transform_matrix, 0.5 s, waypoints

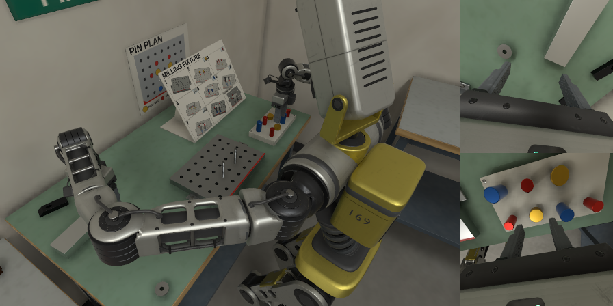R 384 -309 88, 0 0 -100, 17 -99 0, 45. L 504 405 108, 0 -1 -100, 90 44 0, 87. Base. Camera -83 535 740, 48 -56 -67, -74 -67 2
right matrix: 0.985 0.170 0.001 0.384 0.170 -0.985 -0.004 -0.309 0.001 0.004 -1.000 0.088; gripper: 0.045
left matrix: -0.437 0.900 -0.002 0.504 0.900 0.437 -0.005 0.405 -0.004 -0.004 -1.000 0.108; gripper: 0.087
base: 0.000 0.000 0.000

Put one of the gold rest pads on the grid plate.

right matrix: 0.986 0.169 0.001 0.384 0.169 -0.986 -0.002 -0.310 0.001 0.002 -1.000 0.081
left matrix: -0.272 0.962 0.002 0.524 0.962 0.272 -0.003 0.490 -0.003 0.001 -1.000 0.076; gripper: 0.083
